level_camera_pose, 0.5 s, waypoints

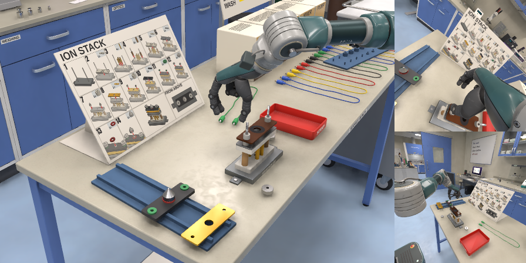R 74 460 884, -1 100 0, -79 -1 62, 47, tips 15 15 124, 24 78 125, 6 78 125, -10 41 66, -21 39 60. Base. Camera 636, 0 50 87, 100 0 0
R519615471499600500421499562047t500500500i500500500m500500500r500500500l500500500 B500500500

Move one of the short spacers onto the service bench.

R538615488499600500419499559027t500509500i500489500m500489500l501500499
